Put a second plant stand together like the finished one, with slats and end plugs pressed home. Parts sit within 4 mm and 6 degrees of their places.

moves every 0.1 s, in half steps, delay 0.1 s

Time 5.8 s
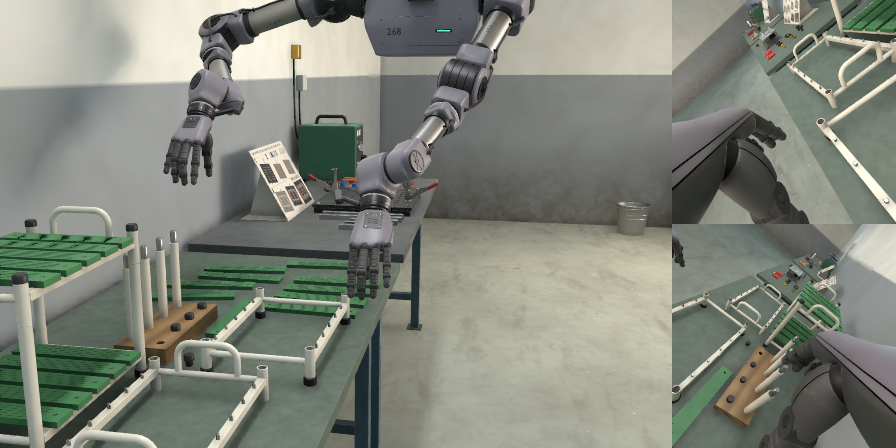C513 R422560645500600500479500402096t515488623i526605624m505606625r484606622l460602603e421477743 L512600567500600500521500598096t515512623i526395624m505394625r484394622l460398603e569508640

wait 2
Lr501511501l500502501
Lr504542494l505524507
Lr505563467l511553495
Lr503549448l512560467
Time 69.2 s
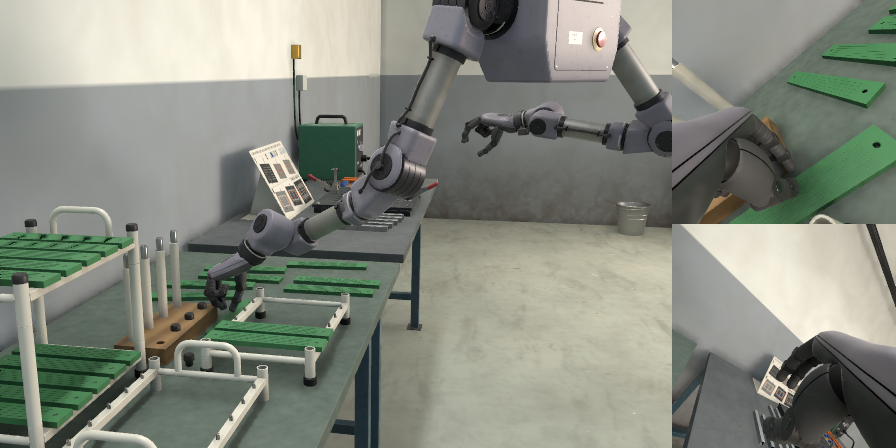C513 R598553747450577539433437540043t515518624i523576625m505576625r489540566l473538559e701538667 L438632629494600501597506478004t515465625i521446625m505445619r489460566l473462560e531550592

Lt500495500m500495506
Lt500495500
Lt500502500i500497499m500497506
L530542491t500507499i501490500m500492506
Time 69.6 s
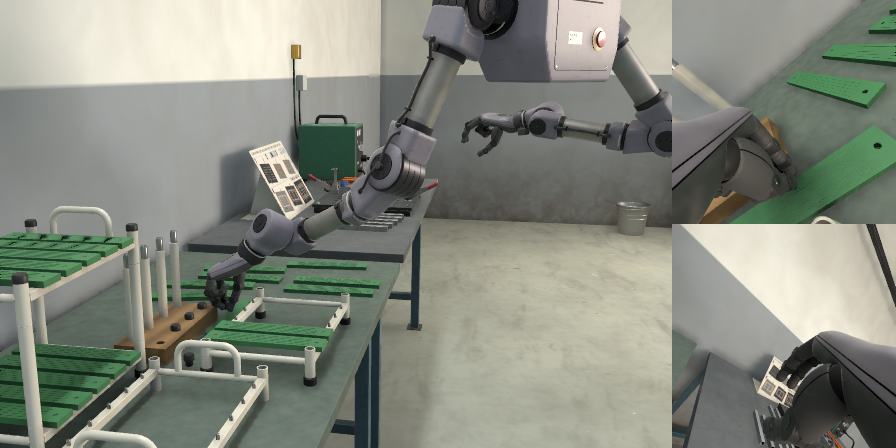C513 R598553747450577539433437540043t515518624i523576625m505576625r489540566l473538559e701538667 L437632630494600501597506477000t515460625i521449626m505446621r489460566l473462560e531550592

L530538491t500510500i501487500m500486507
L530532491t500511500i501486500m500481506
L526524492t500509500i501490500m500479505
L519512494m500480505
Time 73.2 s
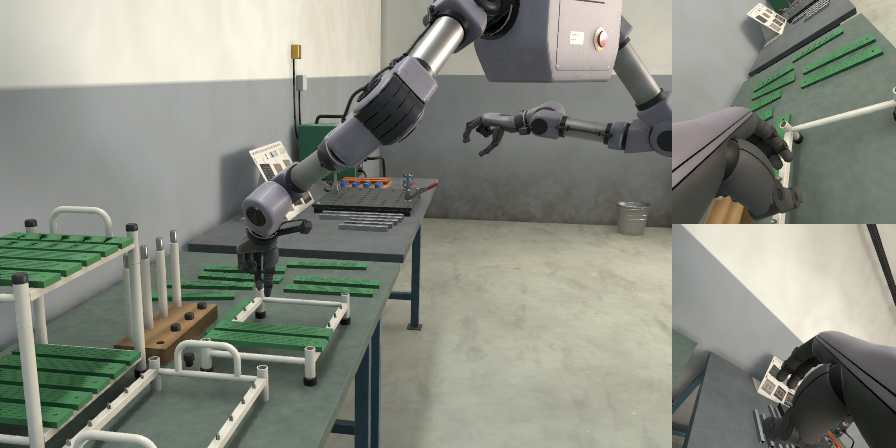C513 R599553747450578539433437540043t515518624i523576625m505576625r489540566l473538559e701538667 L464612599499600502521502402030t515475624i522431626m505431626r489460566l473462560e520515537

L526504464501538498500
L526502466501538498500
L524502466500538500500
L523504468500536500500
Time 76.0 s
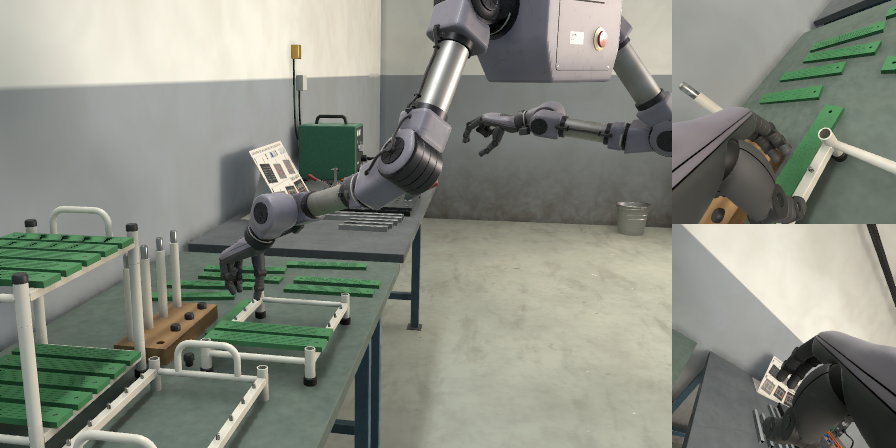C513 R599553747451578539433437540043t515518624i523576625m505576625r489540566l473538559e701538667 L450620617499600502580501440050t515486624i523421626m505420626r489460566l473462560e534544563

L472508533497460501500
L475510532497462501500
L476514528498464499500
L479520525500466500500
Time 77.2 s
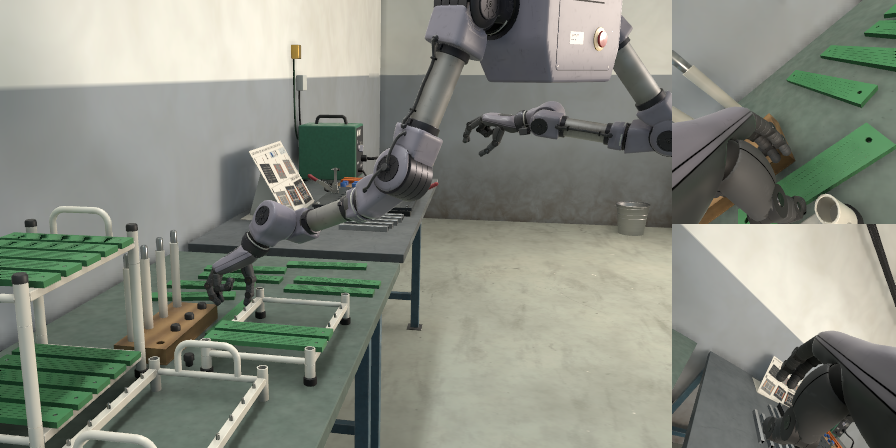C513 R599553747451578539433437540043t515518624i523576625m505576625r489540566l473538559e701538667 L441629628499600501597501478050t515486624i523421626m505420626r489460566l473462560e533551587

L500536506
L503536503
L508544501m500490503
L513548498t500496500i500502500m500492505
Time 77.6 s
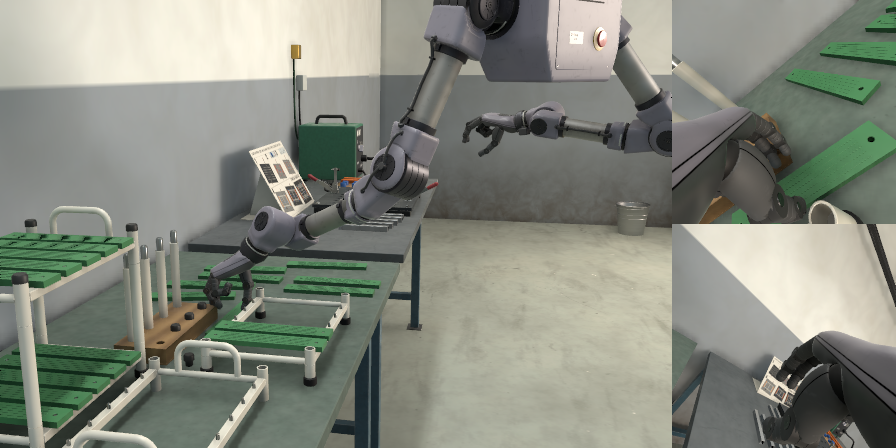C513 R599553747450578539433437540043t515518624i523576625m505576625r489540566l473538559e701538667 L439632629496600500597504478044t515486624i523421626m505433620r489460566l473462560e531550591

L520548498t500493500i500505500m500494507
Lm500493508
Lt500494500i499505500m500493508
Lt500495500i499506500
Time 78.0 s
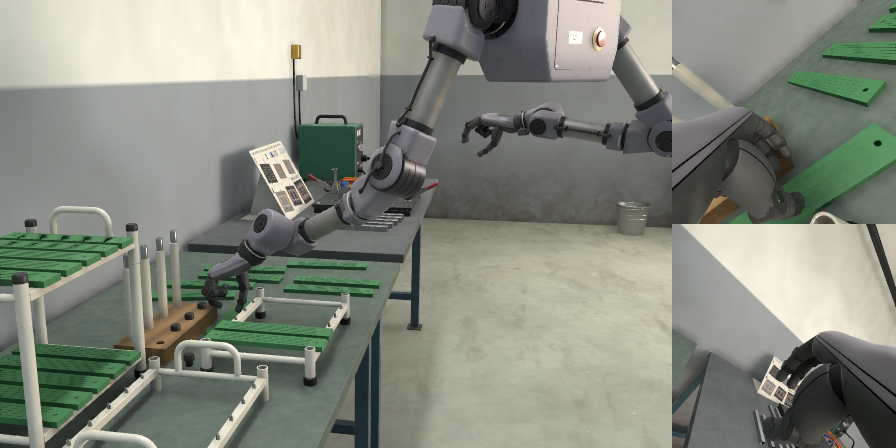C513 R598553747450577539433437540043t515518624i523576625m505576625r489540566l473538559e701538667 L437632629493600500597506477032t515480624i523425626m505439617r489460566l473462560e531550592

Lt500495500i499506500m500492509
Lt500495500i499506500m500492509
Lt500495500i499506500
Lt500495500i499506500m500492508
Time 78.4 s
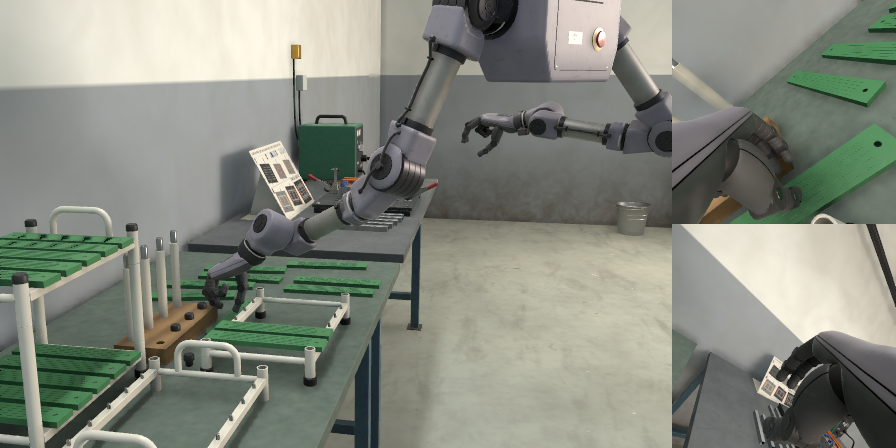C513 R598553747450577539433437540043t515518624i523576625m505576625r489540566l473538559e701538667 L438633629494600500597506477021t515473625i522433626m505443618r489460566l473462560e531551592

Lt500495500i499506500m500493508
Lt500495500i499506500m500493507
Lt500495500i499506500m500493507
Lt500495500i499507500m500494506
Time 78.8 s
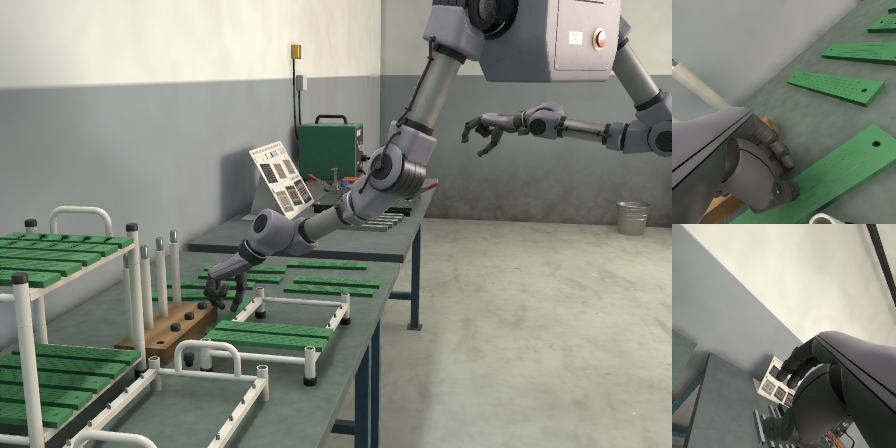C513 R598553747450577539433437540043t515518624i523576625m505576625r489540566l473538559e701538667 L438633629494600500597506477010t515467625i522441626m505445619r489460566l473462560e531551592

Lt500495500i499507500
Lt500494500i499506499m500495506
Lt500494500
Lt500495500m500495506
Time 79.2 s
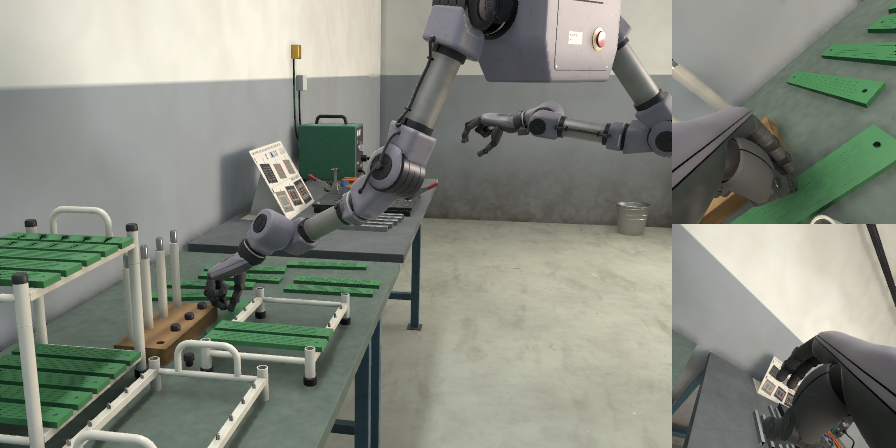C513 R598553747450577539433437540043t515518624i523576625m505576625r489540566l473538559e701538667 L437632629494600500597506477000t515461625i521449626m505446620r489460566l473462560e531550592

Lm500496505
Lt500503499i500495500m500497505
L530544491t500507499i501492500m500493506
L532540492t500511499i501487501m500487506
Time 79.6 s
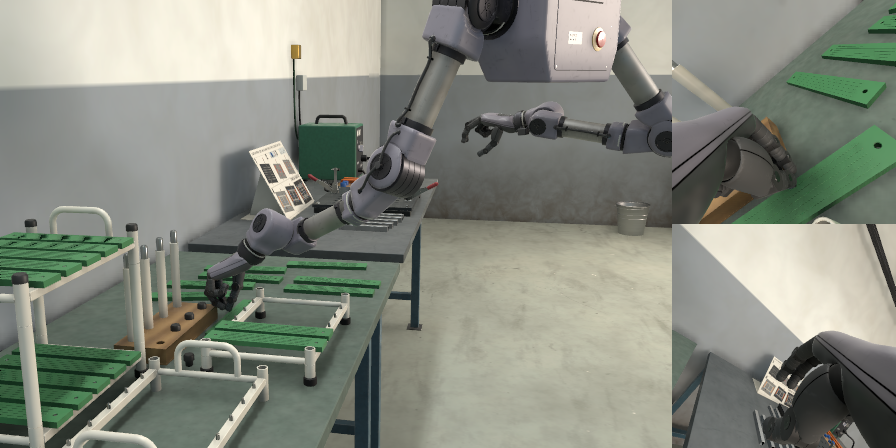C513 R598553747450577539433437540043t515518624i523576625m505576625r489540566l473538559e701538667 L437632630494600500597506477000t515460625i521446625m505447621r489460566l473462560e531550592

L532532492t500512500i501489500m500481506
L528524492t500510501i501491500m500478506
L521514494t500506500m500480504
L512502496m500483504
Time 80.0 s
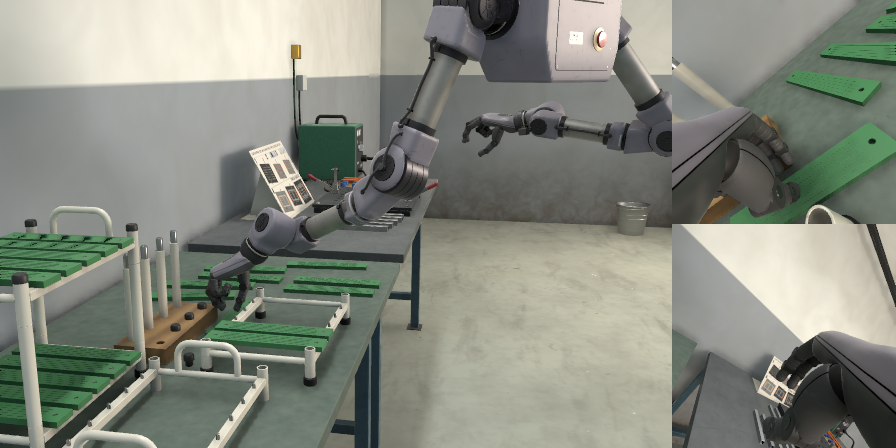C513 R599553747450578539433437540043t515518624i523576625m505576625r489540566l473538559e701538667 L440632629495600500597504478025t515473625i522432626m505435624r489460566l473462560e532551590

L507494498m500486504
L500486500500500494500
L496486501m500493501
Lm500497500
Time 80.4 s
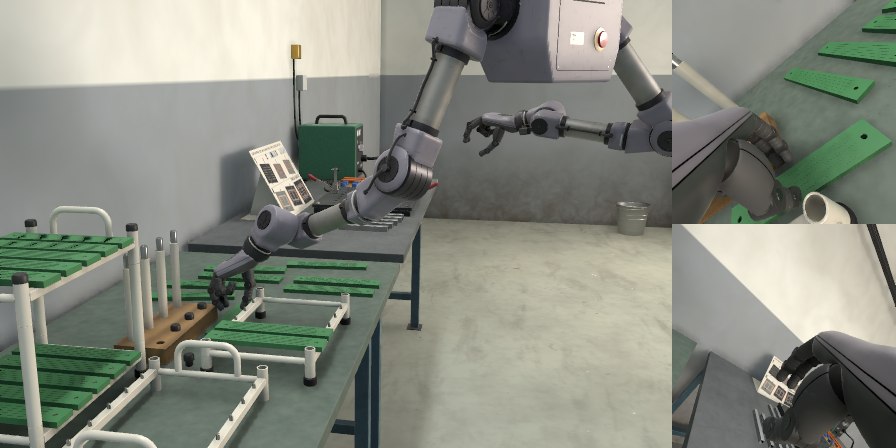C513 R599553747451578539433437540043t515518624i523576625m505576625r489540566l473538559e701538667 L442630629499600500598501478033t514475624i522431626m505422628r489460566l473462560e532551588

Lm500500499
Lm500503499
Lm500505498
Lm500507498
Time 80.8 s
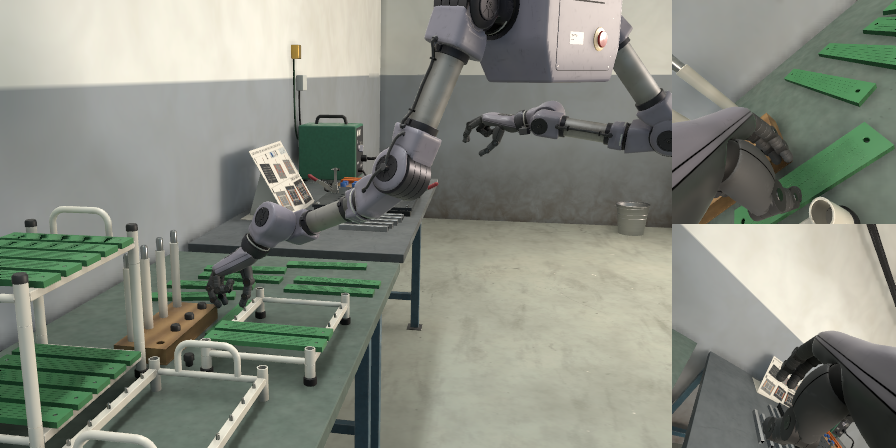C513 R599553747451578539433437540043t515518624i523576625m505576625r489540566l473538559e701538667 L441630629499600500597500478033t514475624i522431626m505423627r489460566l473462560e532551588

Lm500506499
L501502498
Lm500502500
hold
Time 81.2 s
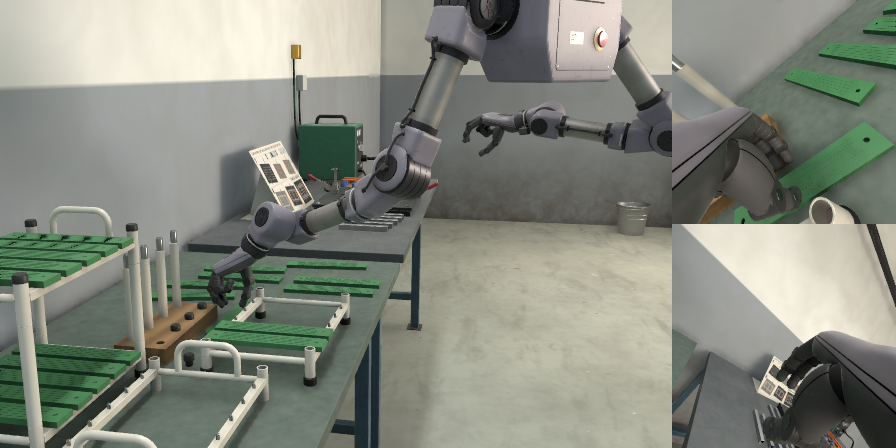C513 R599553747451578539433437540043t515518624i523576625m505576625r489540566l473538559e701538667 L441630628500600500597500478030t514475624i522431626m505430626r489460566l473462560e532551588

L500502500
hold
L499494502
L499480502
L501464498
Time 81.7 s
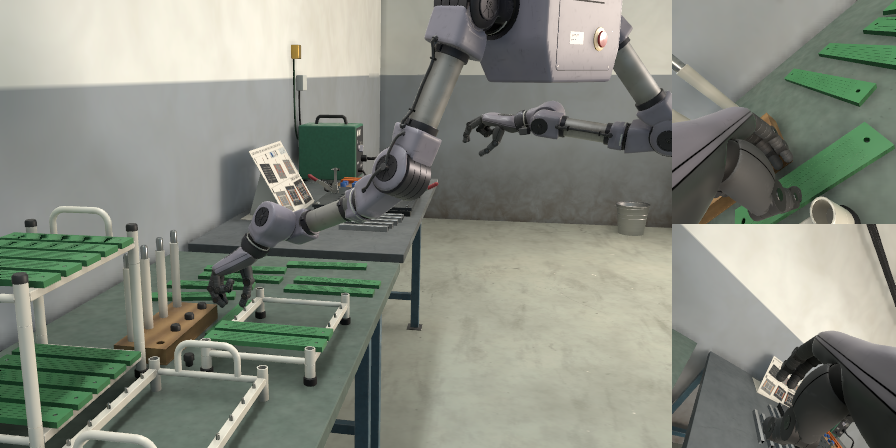C513 R599553747451578539433437540043t515518624i523576625m505576625r489540566l473538559e701538667 L441628629500600500598500478029t514475624i522431626m505431626r489460566l473462560e532551587

L503448497
L507442492
L512442483500502500500
L516454478500512500500
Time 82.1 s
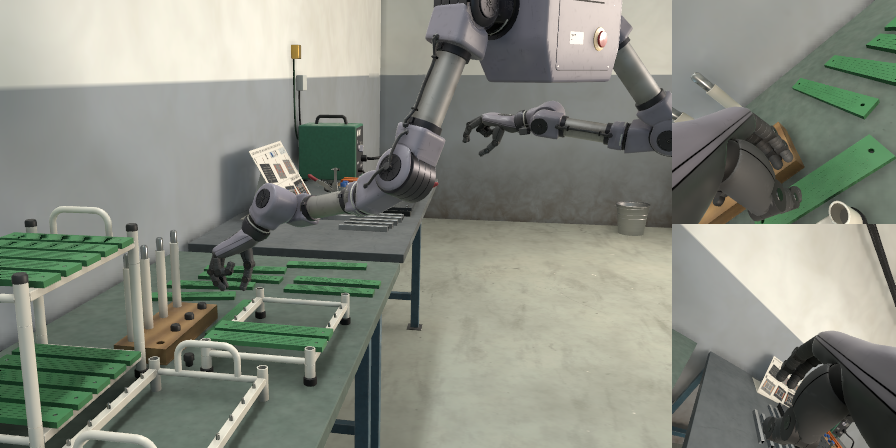C513 R599553747450578539433437540043t515518624i523576625m505576625r489540566l473538559e701538667 L443616627499600500597501477029t514475624i522431626m505431626r489460566l473462560e534549578

L516470478500526500500
L518482478500534500500
L518490477501538498500
L519492473501540498500
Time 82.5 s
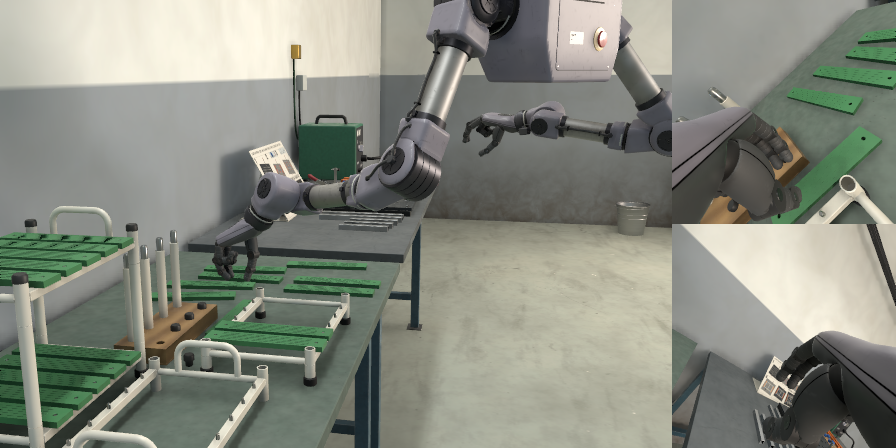C513 R599553747450578539433437540043t515518624i523576625m505576625r489540566l473538559e701538667 L447612622499600500590501457029t514475624i522431626m505431626r489460566l473462560e534545565

L521494469500540500500
L523498468500538500500
L525502468503538499500
L526504466503538499500
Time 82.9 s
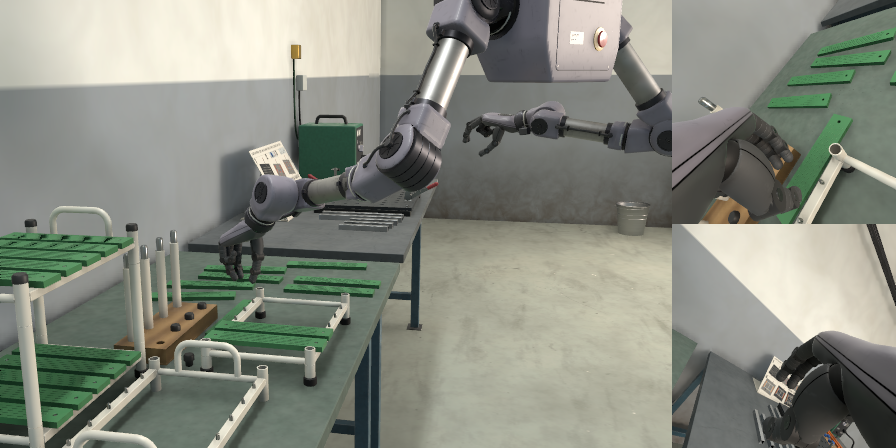C513 R599553747450578539433437540043t515518624i523576625m505576625r489540566l473538559e701538667 L452611616499600500574501433029t514475624i522431626m505431626r489460566l473462560e532537552

L525504464500538500500
L526504464500536500500
L526502466501538498500
L526502464501538498500
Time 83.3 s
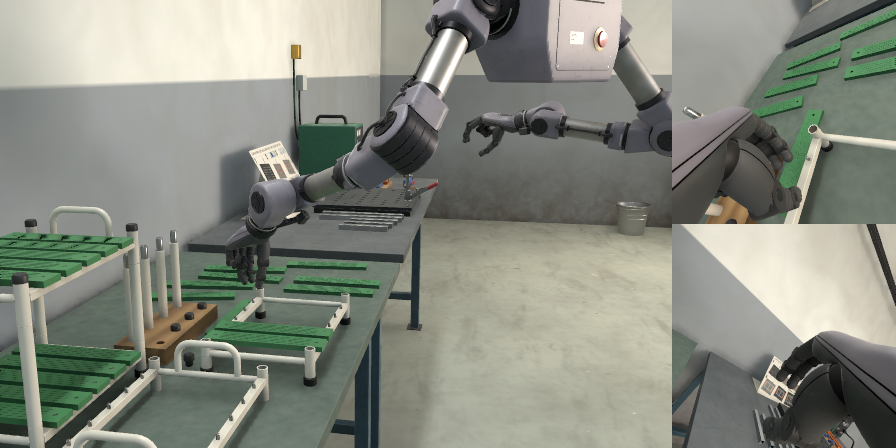C513 R599553747450578539433437540043t515518624i523576625m505576625r489540566l473538559e701538667 L457612608499600500553501415029t514475624i522431626m505431626r489460566l473462560e528528543

L525502464500538500500
L525504464500538500500
L525504464501538498500
L525504464501540498500
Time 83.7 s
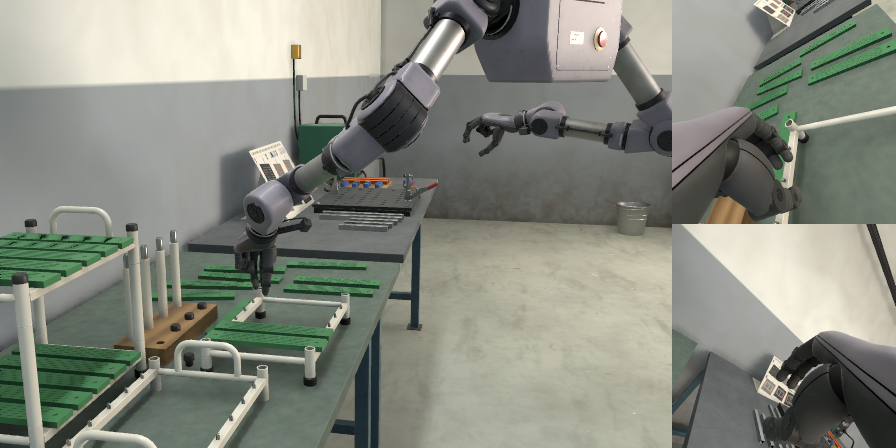C513 R599553747450578539433437540043t515518624i523576625m505576625r489540566l473538559e701538667 L463612601499600501527501404029t514475624i522431626m505431626r489460566l473462560e522518538

L526504464501540498500
L526502464500538500500
L526502464500538500500
L525504464499538497500
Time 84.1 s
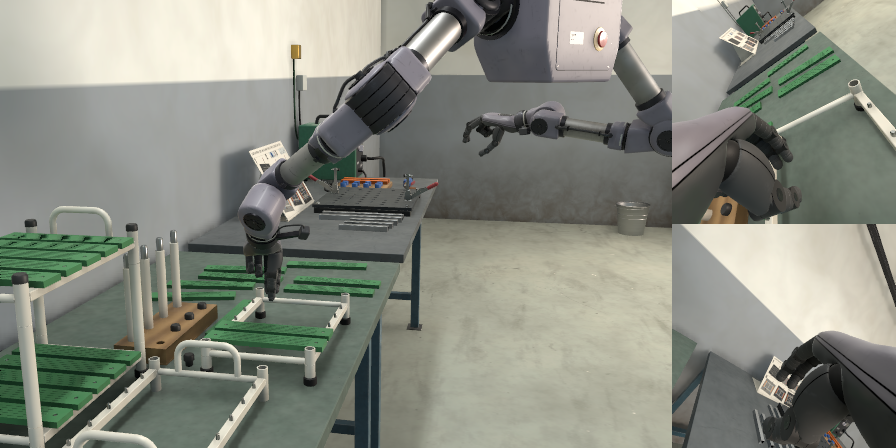C513 R599553747450578539433437540043t515518624i523576625m505576625r489540566l473538559e701538667 L468613593499600501499501400029t514475624i522431626m505431626r489460566l473462560e518512536

L524504466499538497500
L519502475500530500500
L511500487
hold
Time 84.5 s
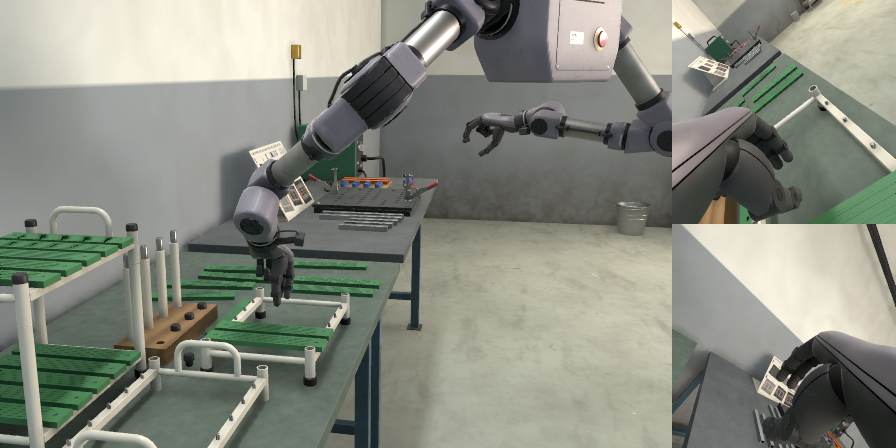C513 R599553747451578539433437540043t515518624i523576625m505576625r489540566l473538559e701538667 L472613588499600502479501402029t514475624i522431626m505431626r489460566l473462560e517510536

hold
hold
L490502518499486497500t501504501i500497500m500497500
L481504538498470499500t501507501i501493500m500493500
L479502550500464500500t500510500i501490500m500490500
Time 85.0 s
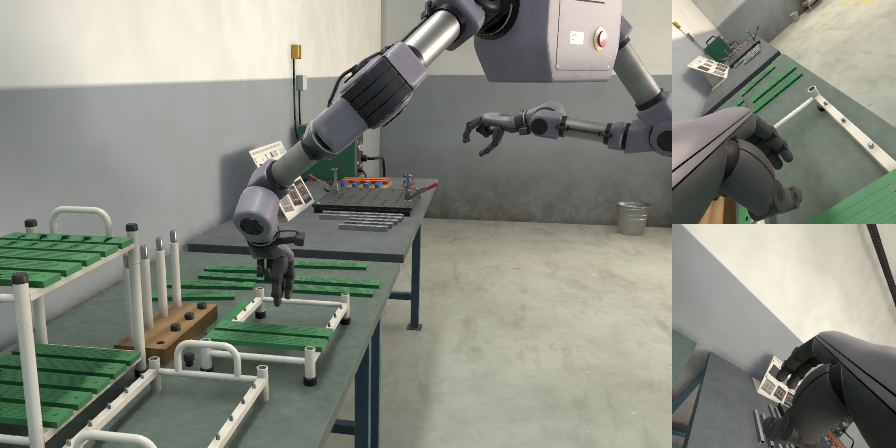C513 R599553747451578539433437540043t515518624i523576625m505576625r489540566l473538559e701538667 L471614590500600501485501401033t515477625i523429626m505429626r489460566l473462560e518513537

L480502548500462500500
L478502548500462500500
L477502549502462501500
L477502549501462503500
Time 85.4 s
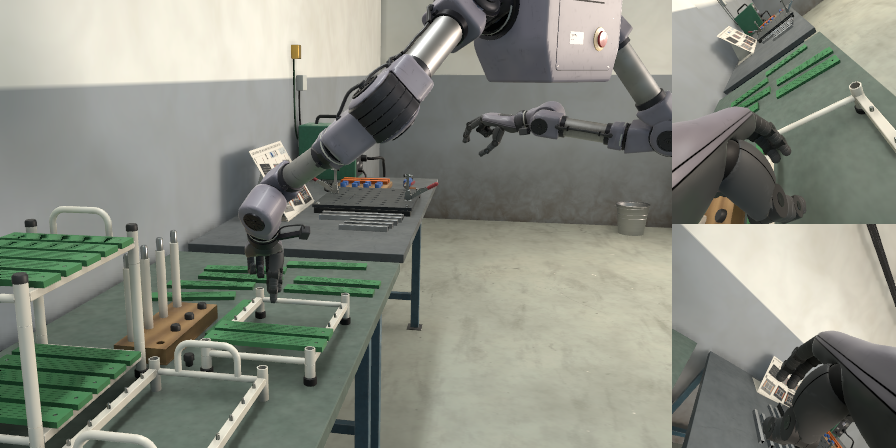C513 R599553747451578539433437540043t515518624i523576625m505576625r489540566l473538559e701538667 L466614601500600501513501401050t515485624i523421626m505420626r489460566l473462560e522520539

L478502548499464502500
L477504549500462500500
L479502550500462500500
L477502549499462502500
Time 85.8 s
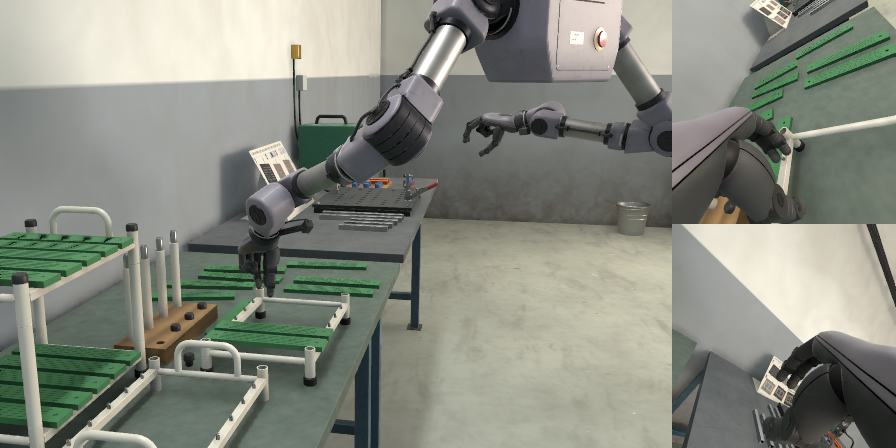C513 R599553747451578539433437540043t515518624i523576625m505576625r489540566l473538559e701538667 L462615611500600501539501408050t515486624i523420626m505420626r489460566l473462560e528531546

L477502549499462502500
L477504549499462502500
L477504549499462502500
L478504548499462502500
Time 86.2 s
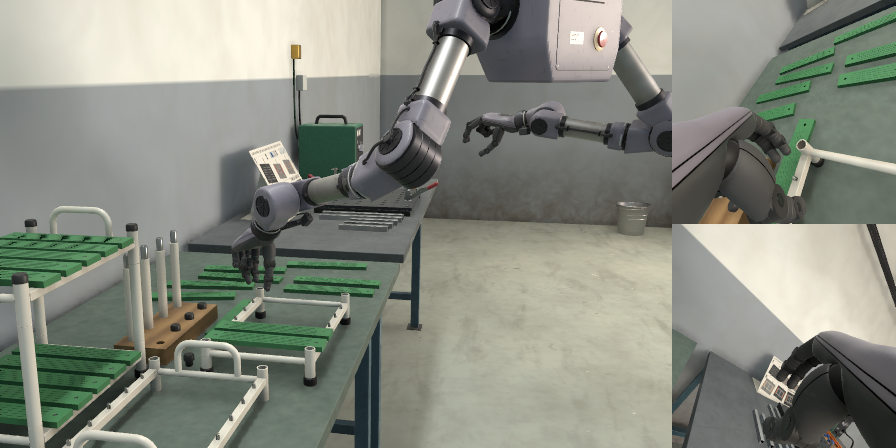C513 R599553747451578539433437540043t515518624i523576625m505576625r489540566l473538559e701538667 L457615621500600501563501422050t515486624i523420626m505420626r489460566l473462560e534542558

L478504548499462502500
L480504548498462499500
L480504548498462499500
L478504548499462502500
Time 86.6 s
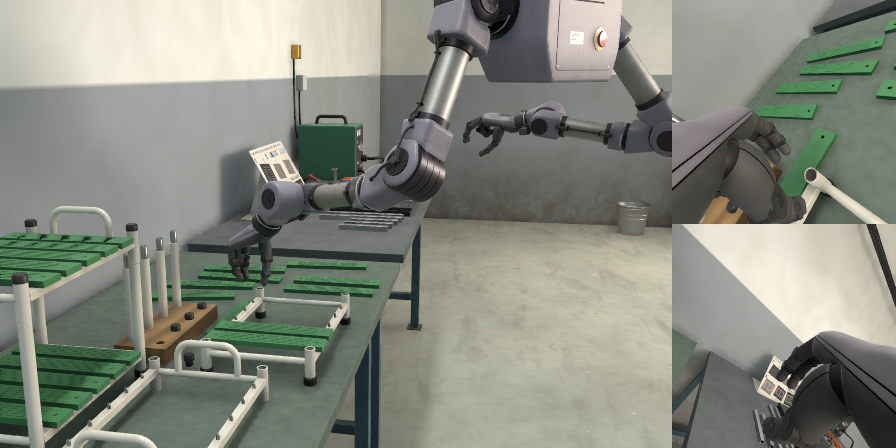C513 R599553747451578539433437540043t515518624i523576625m505576625r489540566l473538559e701538667 L452616631500600501582500442050t515486624i523420626m505420626r489460566l473462560e537549573

L479506546499462502500
L480510542498462499500
L483516539498464499500
L486530531499474502500
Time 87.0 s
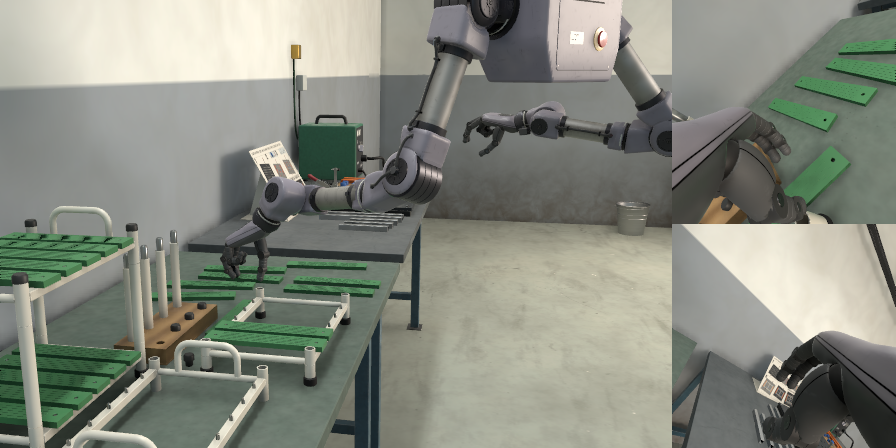C513 R599553747451578539433437540043t515518624i523576625m505576625r489540566l473538559e701538667 L448617641500600500594500467050t515486624i523420626m505420626r489460566l473462560e537552589

L489542526499484502500
L494550517
L497550510500498500500
L500534500
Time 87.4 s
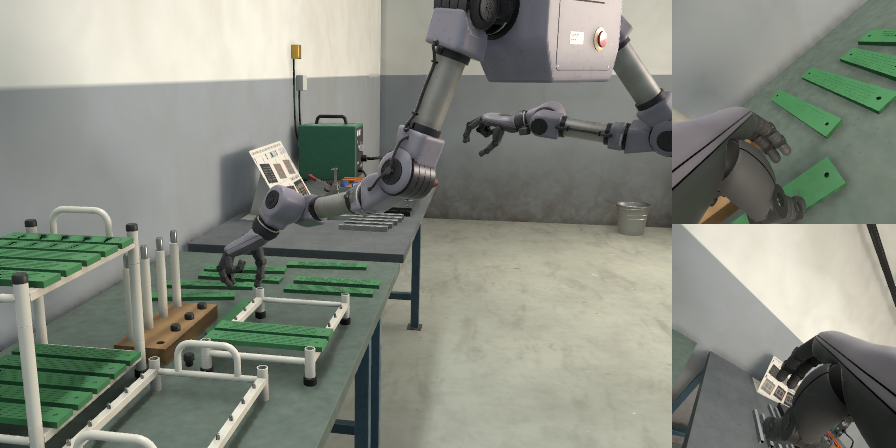C513 R599553747451578539433437540043t515518624i523576625m505576625r489540566l473538559e701538667 L446626646500600500597500477050t515486624i523420626m505420626r489460566l473462560e535552599

hold
hold
L500500500
L500504500
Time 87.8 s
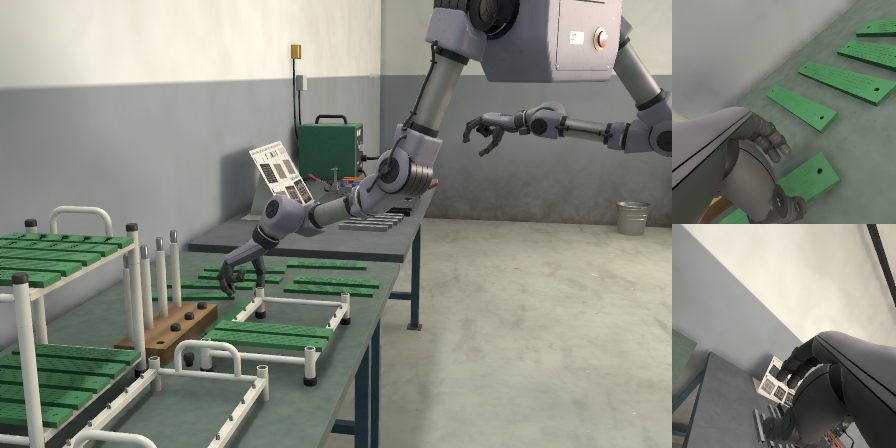C513 R599553747451578539433437540043t515518624i523576625m505576625r489540566l473538559e701538667 L446629646500600500597501477050t515486624i523420626m505420626r489460566l473462560e535552600

L501516503
L502528507500498500500
L502532507
L501528504
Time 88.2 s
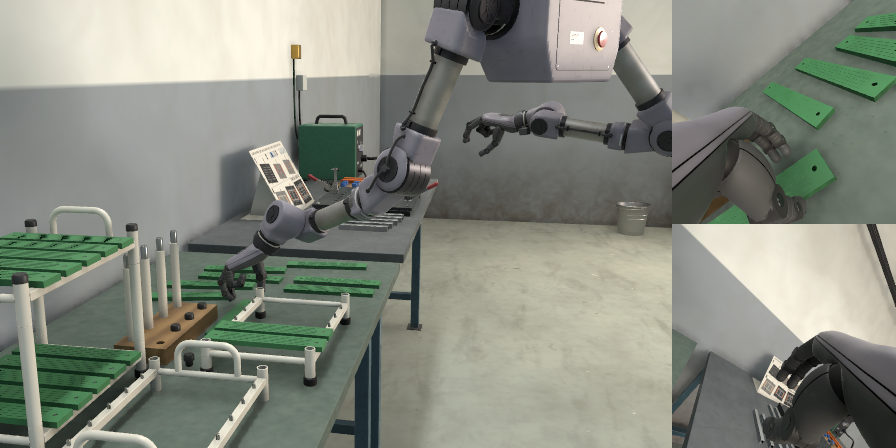C513 R599553747451578539433437540043t515518624i523576625m505576625r489540566l473538559e701538667 L446634647500600500597500478050t515486624i523420626m505420626r489460566l473462560e533551604

L499524497
L501522498
L500514500
hold
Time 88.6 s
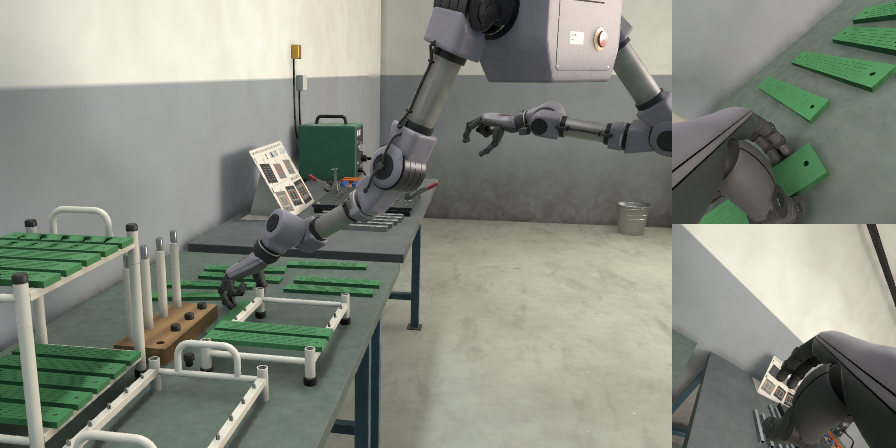C513 R599553747450578539433437540043t515518624i523576625m505576625r489540566l473538559e701538667 L445637647499600500597501478052t514487624i523421626m505421625r489460566l473462560e532550606

Lt501494500i500504500m500503500
Li500505500m500505500
hold
Lt501494500i499506500m500505500
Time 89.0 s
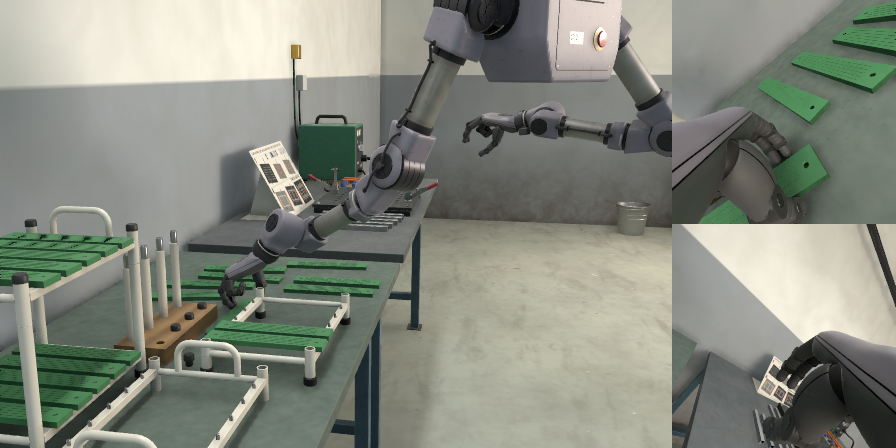C513 R599553747450578539433437540043t515518624i523576625m505576625r489540566l473538559e701538667 L445637647500600500597501478047t514486624i523423626m505425625r489460566l473462560e532550606

Li499506500m500505500
Li499507499m500505500
Lt501495500i499507499m500505500
Lt501499500i499506500m500500499
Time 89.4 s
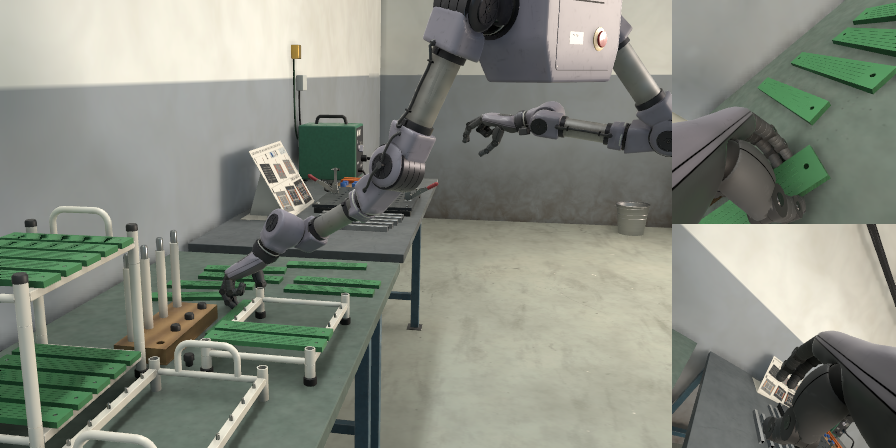C513 R599553747450578539433437540043t515518624i523576625m505576625r489540566l473538559e701538667 L445637647500600500597500478040t514484624i523430625m505430626r489460566l473462560e532550606

Lt501492499i500503499m500503499
Lt502477496i499509498m500509497r500500498l500500498
Lt504464490i499515495m500516494r500500497
Lt504461488i499517495m500516494l500500497
L503504497t504461488i499518495m500517494r500500497
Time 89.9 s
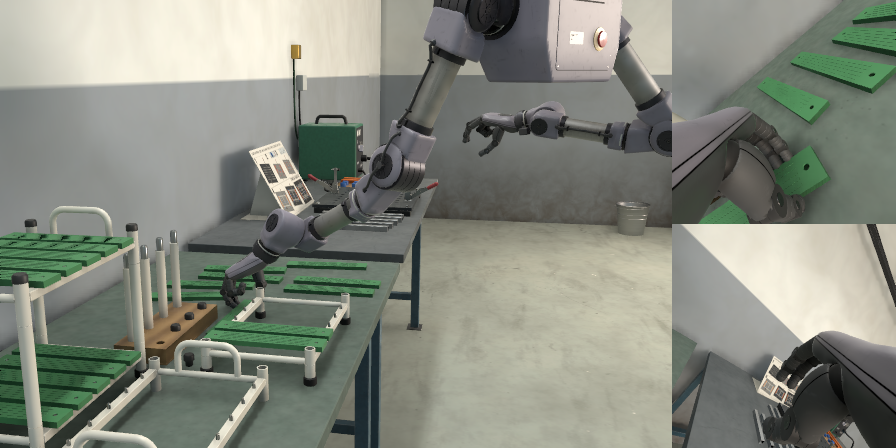C513 R599553747451578539433437540043t515518624i523576625m505576625r489540566l473538559e701538667 L446637647500600500597500478037t514483624i522432625m505432625r489460564l473462558e532550606

L503502497r500500497l500500498
L501496496m500518493l500500498
L501488498r500500497l500500498
L500478500
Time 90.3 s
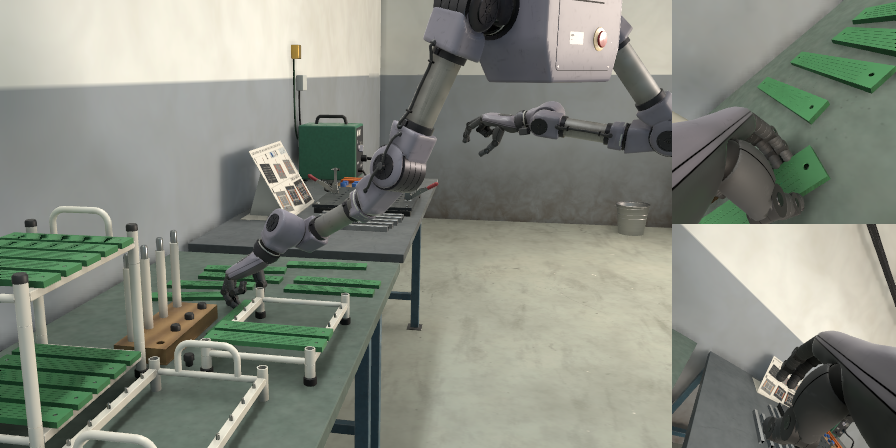C513 R599553747451578539433437540043t515518624i523576625m505576625r489540566l473538559e701538667 L446637647500600500598500478036t514482624i522432625m505431625r489460560l473462555e533551605

L500474500r500499497l500499498
L500474500
L500474500
L500480500t505462487r500499499l500499498
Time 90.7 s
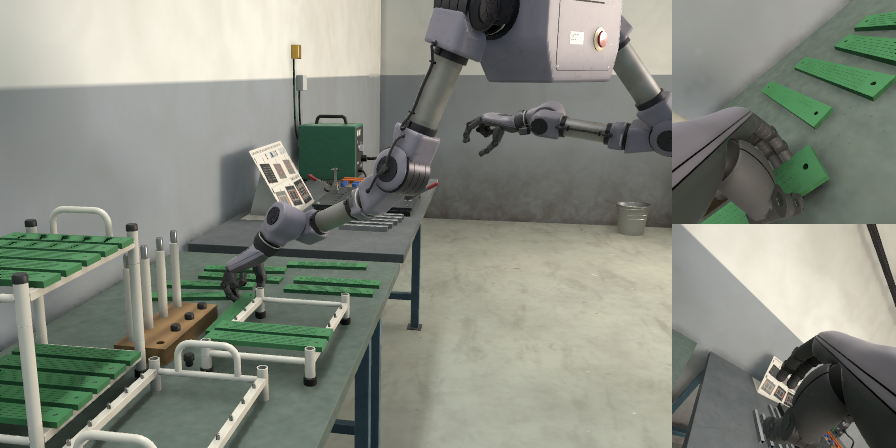C513 R599553747451578539433437540043t515518624i523576625m505576625r489540566l473538559e701538667 L446632647499600500598501478036t514482624i522432625m505431625r488459557l473461553e534552602

hold
hold
hold
L500486500
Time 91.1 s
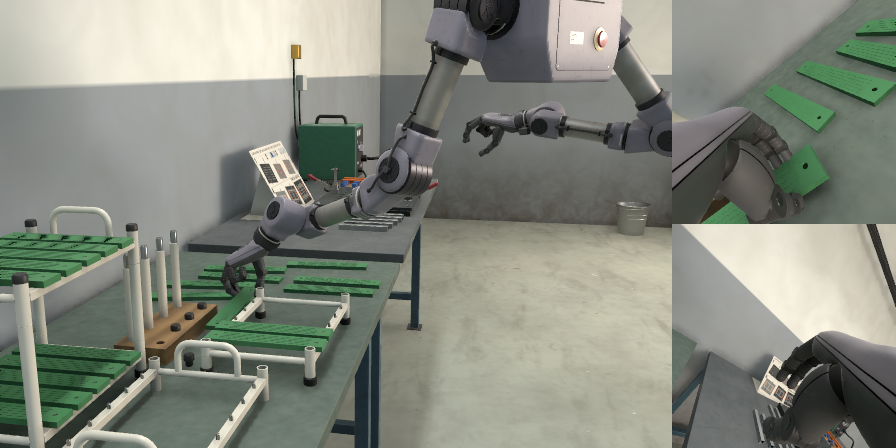C513 R599553747451578539433437540043t515518624i523576625m505576625r489540566l473538559e701538667 L446630647499600500598501478036t514482624i522431626m505431625r488458556l472461551e535552601

L500472500
L504456495
L509450486498502499500
L516456476497514501500
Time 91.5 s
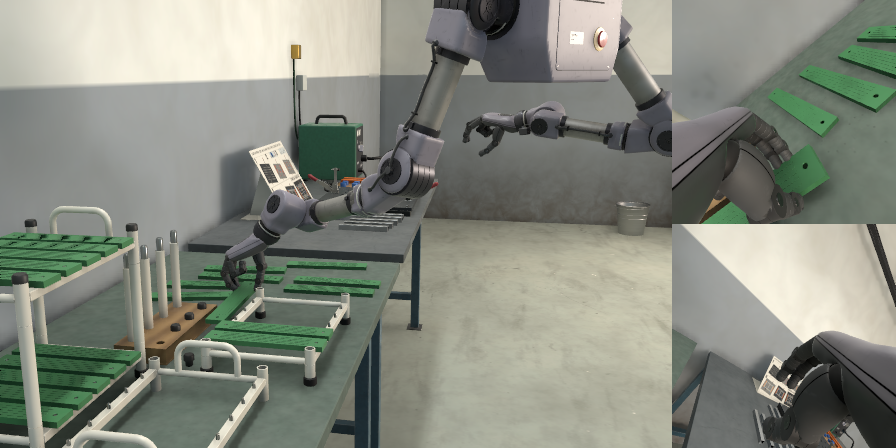C513 R599553747450578539433437540043t515518624i523576625m505576625r489540566l473538559e701538667 L447623646499600500597501478036t514482624i522431626m505431625r488458556l472461551e537553596

L521468467499526502500
L530480459499536502500
L535488452500538500500
L538494449500538500500
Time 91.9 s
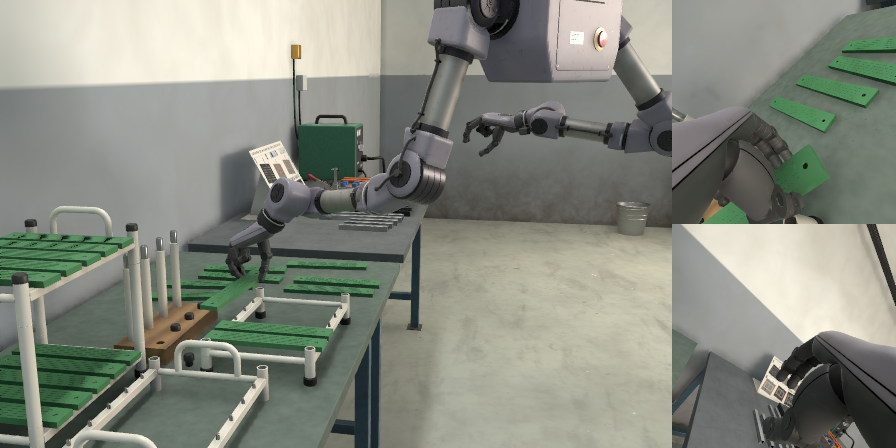C513 R599553747450578539433437540043t515518624i523576625m505576625r489540566l473538559e701538667 L452617638498600499591502459036t514482624i522431626m505431625r488458556l472461551e540552580

L539496445499540502500
L539498445499540502500
L538498447500538500500
L539496445500540500500t506463488i498519494m500519492r500499499l500499500
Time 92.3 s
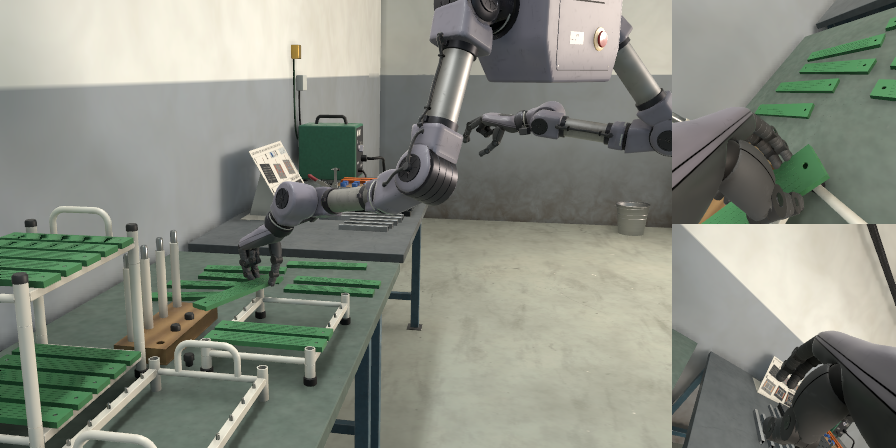C513 R599553747450578539433437540043t515518624i523576625m505576625r489540566l473538559e701538667 L460616627497600500576502435036t514482624i522431626m505431625r488458556l472461551e542546561

L538496443499540502500
L538496443499538502500
L539496445500538500500
L539498445500538500500
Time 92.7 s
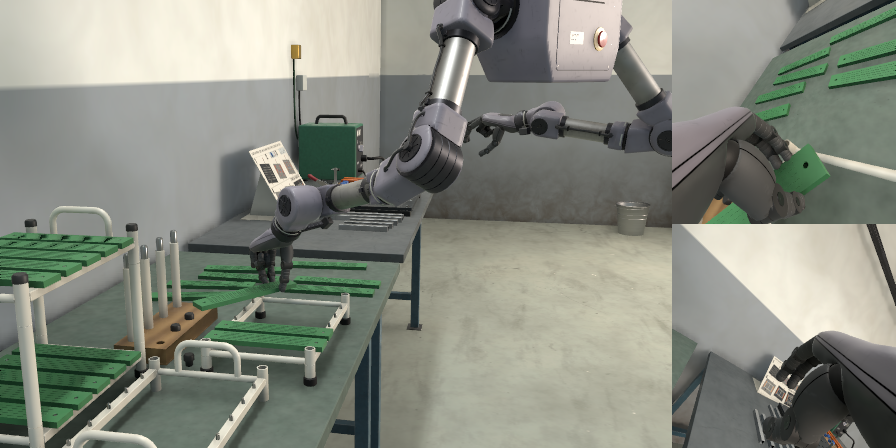C513 R599553747450578539433437540043t515518624i523576625m505576625r489540566l473538559e701538667 L469615616495600500555503416036t515482624i522431626m505431625r488457555l472460551e539535544

L537498445500538500500
L537496445500538500500
L538496443499538502500
L538496443499540502500
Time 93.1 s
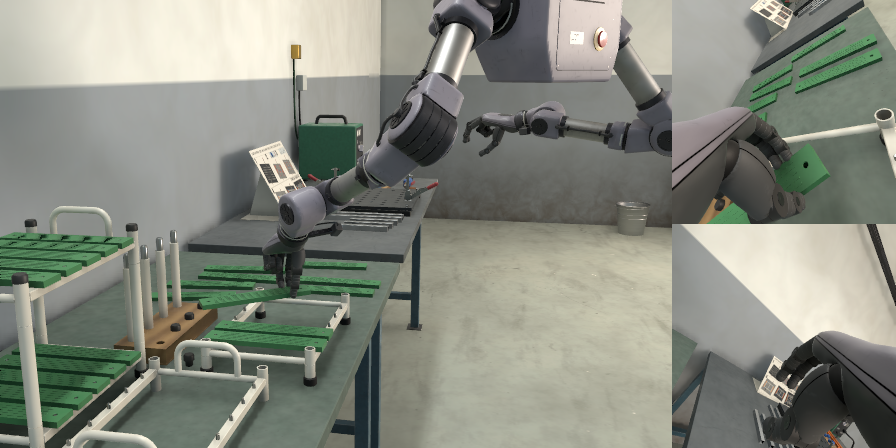C513 R599553747450578539433437540043t515518624i523576625m505576625r489540566l473538559e701538667 L477615605495600501529503404036t515482624i522431626m505431625r488457555l472460551e533519533

L537498445498538499500
L535496444498538499500
L535498444499538502500
L531502449499538502500t503462488
